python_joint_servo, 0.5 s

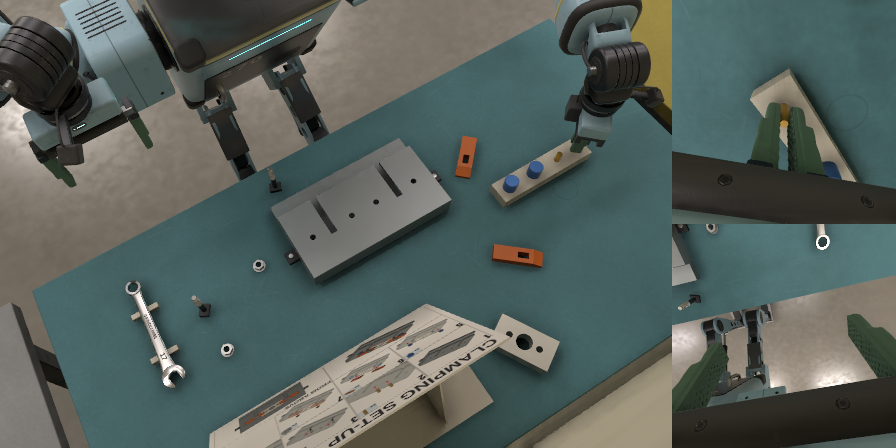R joints 32 127 37 111 138 -103 40, 343 -336 296, 0 0 -100, 0 -100 0, 110. L joints 137 52 -105 75 -80 89 -113, 597 404 48, 1 0 -100, 70 -71 0, 9. Torso joints 329. Base. Camera 928 -245 1002, -40 17 -90, 51 86 -6
right.servo_j([0.552, 2.209, 0.640, 1.942, 2.411, -1.794, 0.693])
right.gripper.move(0.110)
left.servo_j([2.396, 0.900, -1.829, 1.316, -1.404, 1.557, -1.967])
left.gripper.move(0.009)
torso.move(0.329)
base.move(0.000, 0.000, 0.000)

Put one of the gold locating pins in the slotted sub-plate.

right.servo_j([0.549, 2.208, 0.637, 1.947, 2.408, -1.790, 0.694])
left.servo_j([2.503, 0.837, -1.802, 1.425, -1.338, 1.648, -1.793])
left.gripper.move(0.008)
torso.move(0.331)
